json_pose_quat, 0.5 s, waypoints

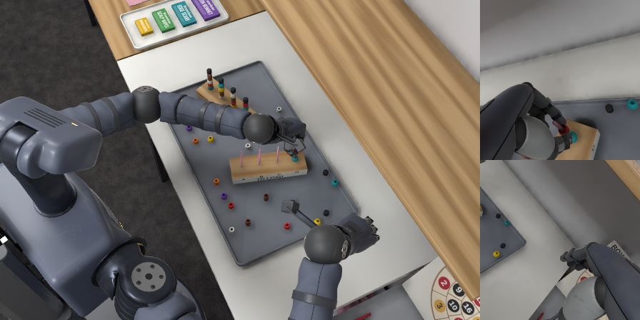R 440 -401 253, 0 0 -100, 100 0 0, 96, tips 15 -12 123, 21 106 124, 4 106 125, -13 107 122, -28 104 102. L 628 -109 90, 7 -19 -98, -98 -19 -3, 3, tips 15 -34 124, 16 -60 125, 7 -44 66, -10 -41 59, -22 -40 54. Camera -8 -575 1301, 35 38 -85, 73 -68 -1
{"right": {"position": [0.440, -0.401, 0.253], "rotation": [0.000, -0.707, -0.707, 0.000], "gripper": 0.096, "thumb": [0.015, -0.012, 0.123], "index": [0.021, 0.106, 0.124], "middle": [0.004, 0.106, 0.125], "ring": [-0.013, 0.107, 0.122], "little": [-0.028, 0.104, 0.102]}, "left": {"position": [0.628, -0.109, 0.090], "rotation": [0.050, 0.765, -0.636, 0.085], "gripper": 0.003, "thumb": [0.015, -0.034, 0.124], "index": [0.016, -0.060, 0.125], "middle": [0.007, -0.044, 0.066], "ring": [-0.010, -0.041, 0.059], "little": [-0.022, -0.040, 0.054]}}

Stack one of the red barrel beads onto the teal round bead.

{"right": {"position": [0.440, -0.400, 0.253]}, "left": {"position": [0.628, -0.109, 0.068], "rotation": [0.050, 0.766, -0.636, 0.086], "gripper": 0.011, "thumb": [0.015, -0.028, 0.124], "index": [0.016, -0.066, 0.126], "ring": [-0.010, -0.041, 0.060], "little": [-0.021, -0.040, 0.054]}}
